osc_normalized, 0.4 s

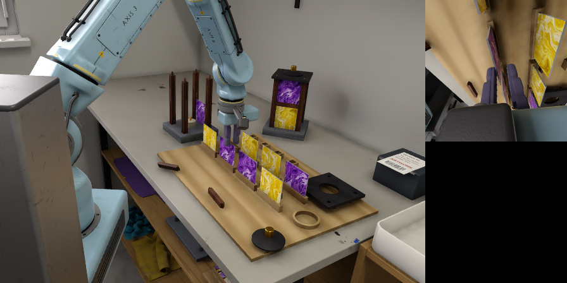R 410 -330 93, 0 0 -100, 50 -86 1, 16. Base. Camera -494 -298 504, 91 1 -42, 3 -100 3

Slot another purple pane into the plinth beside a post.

[0.000, -0.001, -0.003, 0.000, 0.000, 0.000, 1.00, 0.000, 0.000, 0.000]
